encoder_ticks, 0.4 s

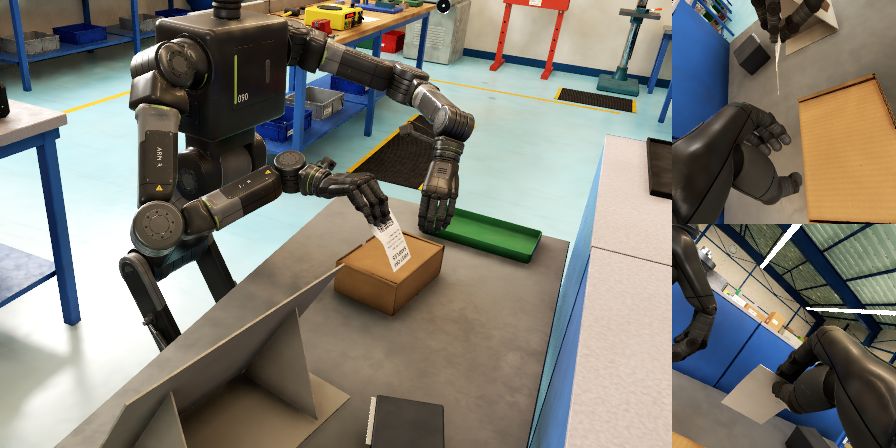R joints 26 33 -58 124 -41 -70 72, 481 -101 230, 77 1 -64, 64 0 77, 0, tips 15 41 123, 20 50 126, 5 50 125, -12 44 120, -28 49 110. L joints 74 29 -79 79 93 -60 -29, 518 55 174, -4 3 -100, -28 96 4, 36, tips 15 -21 124, 21 -72 125, 4 -72 125, -12 -73 121, -27 -75 109. Torso joints 378. Base. Camera 931 -1111 776, -43 78 -46, 85 52 8
2339,2423,1389,3463,1586,1257,2870,0,15,41,123,20,50,126,5,50,125,-12,44,120,-28,49,110,2884,2382,1150,2951,3105,1370,1715,36,15,-21,124,21,-72,125,4,-72,125,-12,-73,121,-27,-75,109,378,0,0,2048

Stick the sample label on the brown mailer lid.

2306,2214,1286,3336,1397,1161,2869,0,18,64,112,19,33,117,5,41,120,-12,43,120,-28,49,110,2820,2414,1189,2883,3204,1342,1421,36,15,-22,124,21,-72,125,4,-72,125,-12,-72,121,-27,-74,109,377,0,0,2048
